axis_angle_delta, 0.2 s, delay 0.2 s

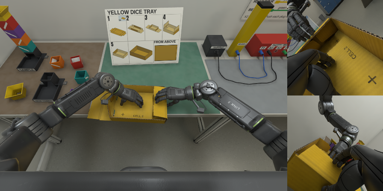R 436 -91 867, 3 51 -86, 5 86 51, 51, tips 13 8 105, 18 71 106, 4 72 105, -11 71 102, -23 73 92. L 454 62 813, 1 -2 -100, 10 100 -2, 81, tips 13 11 103, 18 -89 104, 3 -90 105, -11 -90 102, -24 -88 86. Base. Head 0 57. Camera 121 -1 1425, 54 0 -84, 0 -100 0

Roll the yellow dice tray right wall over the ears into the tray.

right position: 0.0 0.1 -1.3; rotation: -1.00 0.06 0.00 14.9; gripper: 2.1; thumb: 0.0 1.2 -0.1; index: 0.0 -0.8 0.0; middle: 0.0 -0.8 0.0; ring: 0.0 -0.9 0.0; little: 0.0 -0.9 0.0
left position: 0.0 0.1 -0.5; rotation: 0.98 0.19 -0.01 1.2; gripper: 8.0; thumb: 0.0 -0.1 0.0; index: 0.0 -0.1 0.0; middle: 0.1 0.5 0.2; ring: 0.0 0.0 0.0
base: 0.0 0.0 0.0
head: 0.1 0.0
